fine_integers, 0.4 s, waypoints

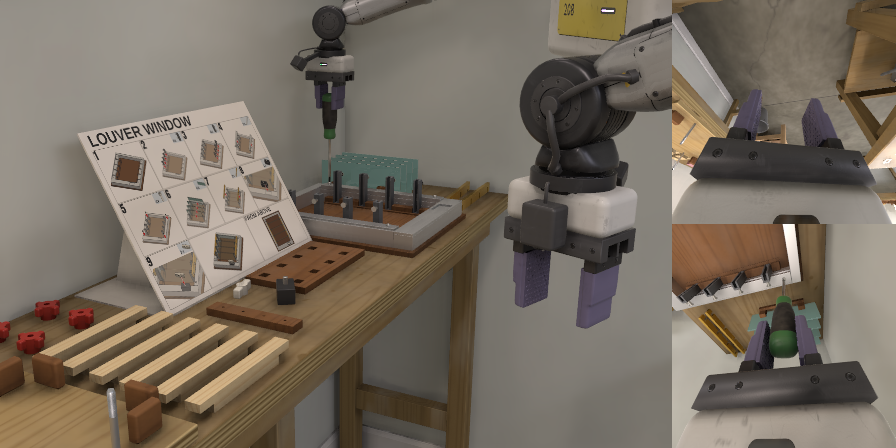R 366 -696 232, 0 -2 -100, 81 -58 1, 29. L 266 400 200, 0 1 -100, -57 82 0, 52. Base. Camera 527 1003 453, -10 -95 -28, -99 10 0
36621,-69574,23229,27808,14230,-70,2853,26597,40006,20001,-9460,29912,79,5174,0,0,0

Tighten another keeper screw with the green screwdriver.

36641,-69375,23629,27066,15677,33,42,26655,40138,20090,-9459,29911,88,5174,23,43,1
